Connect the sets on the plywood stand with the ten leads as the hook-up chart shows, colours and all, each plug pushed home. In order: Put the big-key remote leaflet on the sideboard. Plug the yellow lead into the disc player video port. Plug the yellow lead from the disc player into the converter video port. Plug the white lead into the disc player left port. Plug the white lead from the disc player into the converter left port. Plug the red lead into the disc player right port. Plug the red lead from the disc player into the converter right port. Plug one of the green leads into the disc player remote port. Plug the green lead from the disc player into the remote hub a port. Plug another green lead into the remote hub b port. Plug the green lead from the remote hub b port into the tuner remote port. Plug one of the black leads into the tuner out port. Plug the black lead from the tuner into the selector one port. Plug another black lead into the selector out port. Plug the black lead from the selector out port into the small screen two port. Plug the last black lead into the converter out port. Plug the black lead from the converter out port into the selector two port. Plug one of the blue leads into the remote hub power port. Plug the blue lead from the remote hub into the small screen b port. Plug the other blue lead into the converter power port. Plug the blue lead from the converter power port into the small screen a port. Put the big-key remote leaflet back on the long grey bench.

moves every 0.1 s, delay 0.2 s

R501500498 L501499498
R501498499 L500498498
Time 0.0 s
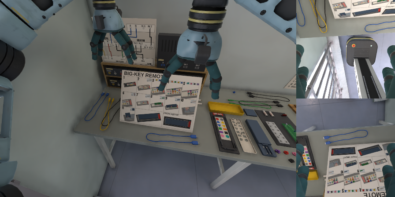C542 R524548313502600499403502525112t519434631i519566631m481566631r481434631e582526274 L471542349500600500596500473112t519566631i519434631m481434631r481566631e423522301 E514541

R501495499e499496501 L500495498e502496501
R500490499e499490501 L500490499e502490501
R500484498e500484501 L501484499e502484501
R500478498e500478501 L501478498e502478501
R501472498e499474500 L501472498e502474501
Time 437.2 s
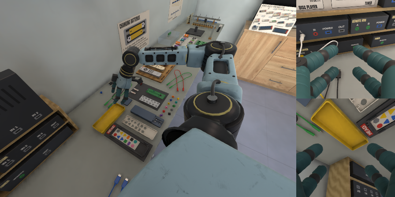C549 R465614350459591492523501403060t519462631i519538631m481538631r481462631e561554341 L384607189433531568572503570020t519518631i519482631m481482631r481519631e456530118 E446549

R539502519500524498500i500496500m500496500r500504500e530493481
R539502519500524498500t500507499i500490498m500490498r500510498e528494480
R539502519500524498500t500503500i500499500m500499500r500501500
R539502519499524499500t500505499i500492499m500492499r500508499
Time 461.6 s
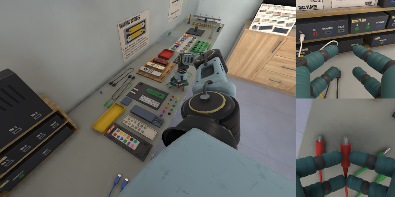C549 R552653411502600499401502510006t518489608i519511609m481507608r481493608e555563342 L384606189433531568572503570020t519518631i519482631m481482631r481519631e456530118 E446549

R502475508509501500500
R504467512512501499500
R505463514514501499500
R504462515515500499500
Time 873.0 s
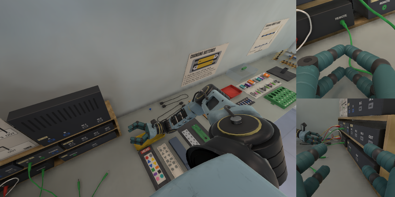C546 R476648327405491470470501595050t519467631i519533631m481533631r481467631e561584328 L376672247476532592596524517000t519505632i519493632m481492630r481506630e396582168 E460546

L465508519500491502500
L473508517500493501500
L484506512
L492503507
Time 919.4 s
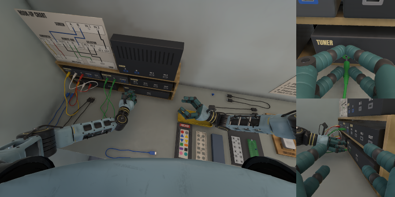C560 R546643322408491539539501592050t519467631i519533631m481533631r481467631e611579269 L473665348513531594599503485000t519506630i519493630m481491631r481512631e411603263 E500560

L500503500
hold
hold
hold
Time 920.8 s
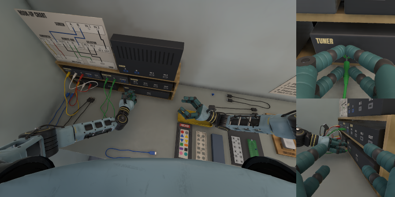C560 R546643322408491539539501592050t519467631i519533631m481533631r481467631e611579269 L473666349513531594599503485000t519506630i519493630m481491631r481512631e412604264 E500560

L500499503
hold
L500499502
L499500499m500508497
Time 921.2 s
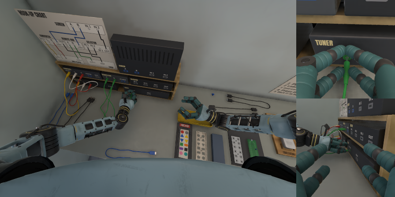C560 R546643322408491539539501592050t519467631i519533631m481533631r481467631e611579269 L473666350513531594599503485000t519506630i519493630m481491631r481512631e412604264 E500560

hold
hold
hold
hold
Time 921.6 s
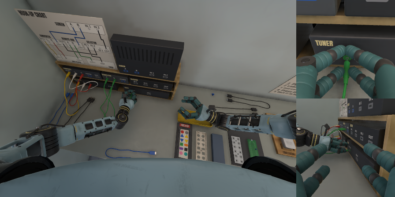C560 R546643322408491539539501592050t519467631i519533631m481533631r481467631e611579269 L473666350513531594599503485000t519506630i519493630m481491631r481512631e412604264 E500560

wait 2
Lt500500499i500502499m500504498r500495498
Lt500504500i500496500m500499499r500499499
Lt500507501i500494501m500496500r500501500
hold
Lm500497500r500501501
Li500498500m500499500r500501500
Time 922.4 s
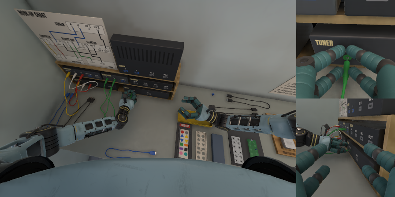C560 R546643322408491539539501592050t519467631i519533631m481533631r481467631e611579269 L473666350513531594599503485005t519511631i519490631m481488631r481512631e412604264 E500560

hold
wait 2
L499500499501501499500
L499500498503502499500
L499501497504502499500
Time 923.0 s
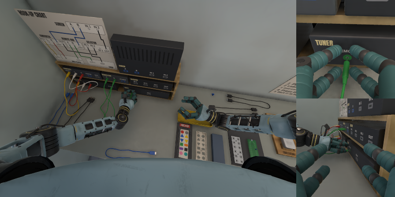C560 R546643322408491539539501592050t519467631i519533631m481533631r481467631e611579269 L473666350513531594599503485010t519513631i519487631m481487631r481513631e412604264 E500560

L499502497504503499500
L499502497504503499500
L499501498504503499500
L500501498
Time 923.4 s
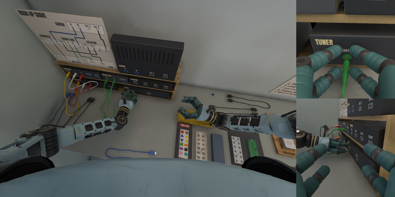C560 R546643322408491539539501592050t519467631i519533631m481533631r481467631e611579269 L473667350517527595598503482010t519513631i519487631m481487631r481513631e412604264 E500560

hold
hold
hold
hold
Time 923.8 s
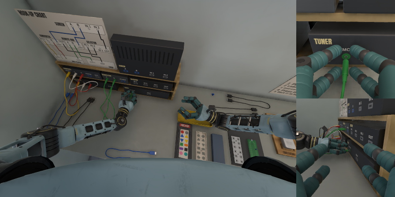C560 R546643322408491539539501592050t519467631i519533631m481533631r481467631e611579269 L473667349518525595598502480010t519513631i519487631m481487631r481513631e413604264 E500560

L499500499
Lt500494500i500505500m500505500r500495500
hold
Lt500494500i500505500m500506500r500495500
Lt500495500i500505500m500500499r500501500
Lt500499499i500501499m500504498r500497498
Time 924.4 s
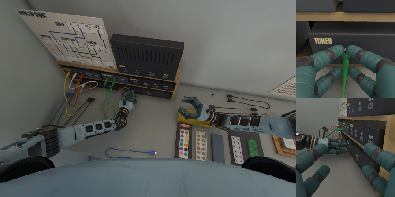C560 R546643322408491539539501592050t519467631i519533631m481533631r481467631e611579269 L473667349518525595598502480001t519508631i519491631m481488632r481511632e413604264 E500560

Lt500496497i500505497m500509496r500492496
Lt500493496i500510494m500514494r500486494
Lt500491496i500514494m500517493r500484493
Li500513494r500484493
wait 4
L500499499
hold
L500498500
hold
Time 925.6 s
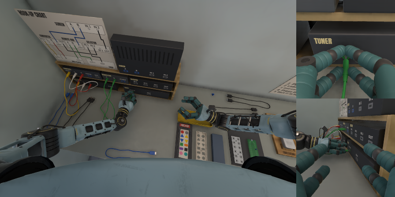C560 R546643322408491539539501592050t519467631i519533631m481533631r481467631e611579269 L473667349518525595598503480000t519505630i519494630m481490631r481510631e413604264 E500560

hold
hold
hold
hold
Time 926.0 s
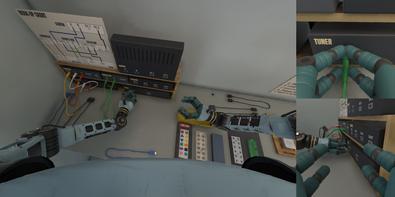C560 R546643322408491539539501592050t519467631i519533631m481533631r481467631e611579269 L473667349518525595598503480000t519505630i519494630m481490631r481510631e413604264 E500560

L500498500t500490495i500516492m500520490r500480491
Lt500482490i500527483m500531481r500469482
Lt500477485i500534475m500538473r500463474
Li500534474m500538472r500463473
hold
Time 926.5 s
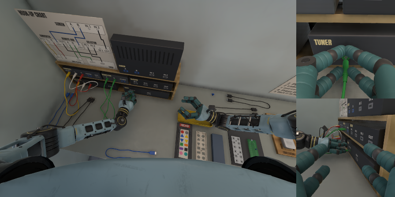C560 R546643322408491539539501592050t519467631i519533631m481533631r481467631e611579269 L473667350518525595598503480000t519504630i519494630m481490631r481509631e413604264 E500560

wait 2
L500499502
hold
L500500503
hold
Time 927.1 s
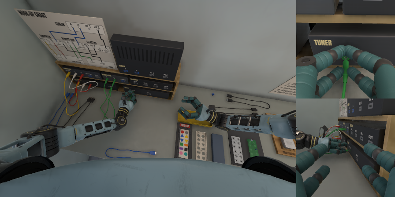C560 R546643322408491539539501592050t519467631i519533631m481533631r481467631e611579269 L473667350518525595598503480000t519504630i519494630m481490631r481509631e413604264 E500560

L501500503
hold
hold
L501499502
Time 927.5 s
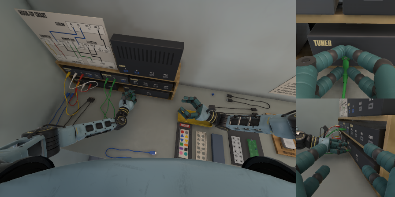C560 R546643323408491539539501592050t519467631i519533631m481533631r481467631e611579270 L474667351518525595598502480000t519504630i519494630m481491631r481509631e413604265 E500560

hold
L500499503
L500499503
hold
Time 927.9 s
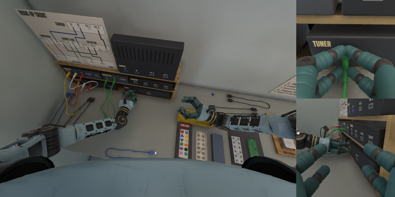C560 R546643323408491539539501592050t519467631i519533631m481533631r481467631e611579270 L474667351518525595598503480000t519504630i519494630m481491631r481509631e413604265 E500560

hold
L500500503
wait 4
L500499504
L500499505
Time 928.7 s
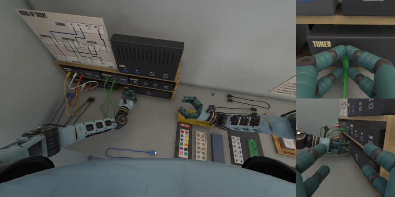C560 R546643323408491539539501592050t519467631i519533631m481533631r481467631e611579270 L474667351518525595598503480000t519504630i519494630m481491631r481509631e413604265 E500560

L500500505
L500500505
hold
L501500505
hold
L501500505
hold
L501500506
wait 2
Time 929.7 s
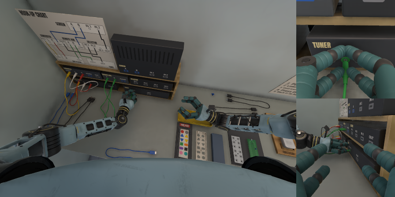C560 R546643323408491539539501592050t519467631i519533631m481533631r481467631e611579270 L474667352518525595598503480000t519504630i519494630m481491631r481509630e414604266 E500560

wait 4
L500500505
hold
L500501506
Lm500531476r500469476
